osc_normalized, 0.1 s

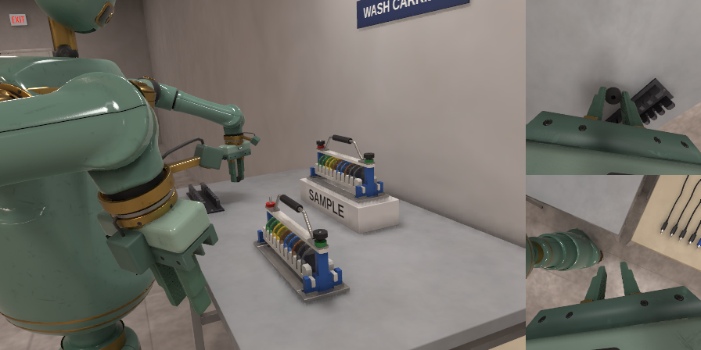R 329 -317 203, 14 27 -95, 88 -48 0, 26. L 224 647 89, -1 1 -100, -58 -81 0, 27. Base. Camera 466 -705 434, -11 96 -24, 99 9 -8

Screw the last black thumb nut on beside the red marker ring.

[0.000, 0.000, 0.000, 0.000, 0.000, 0.000, 0.53, 0.057, -0.152, 0.037, -0.006, -0.001, 0.160, 0.63, 0.000, 0.000, 0.000]
